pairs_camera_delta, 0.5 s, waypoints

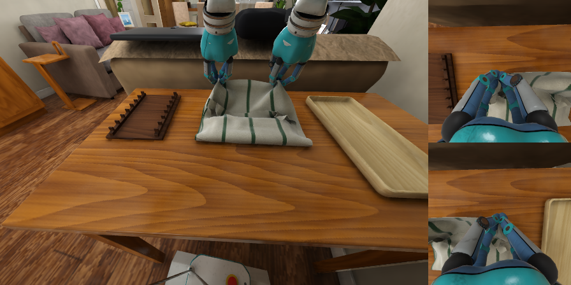R 174 -174 395, 2 39 92, 66 68 -31, 2, tips 0 -5 125, 5 0 127, 0 10 123, -8 0 124. L 13 -180 397, 3 39 92, 75 -62 24, 2, tips 0 4 124, 7 0 126, 0 -11 124, -8 0 125. Base. Head 10 45. Camera 241, 0 -71 -71

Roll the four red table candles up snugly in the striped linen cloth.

R: position x=+0 y=+0 z=+1 rotation rx=-0.1 ry=+0.0 rz=+0.0 grip=-2 thumb thumb_x=+0 thumb_y=+8 thumb_z=-4 index index_x=-14 index_y=+0 index_z=-6 middle middle_x=+0 middle_y=-7 middle_z=-4 ring ring_x=+7 ring_y=+0 ring_z=-4 | L: position x=+0 y=+0 z=+1 rotation rx=+0.2 ry=+0.0 rz=+0.1 grip=-2 thumb thumb_x=+0 thumb_y=-7 thumb_z=-4 index index_x=-12 index_y=+0 index_z=-6 middle middle_x=+0 middle_y=+8 middle_z=-4 ring ring_x=+10 ring_y=+0 ring_z=-5
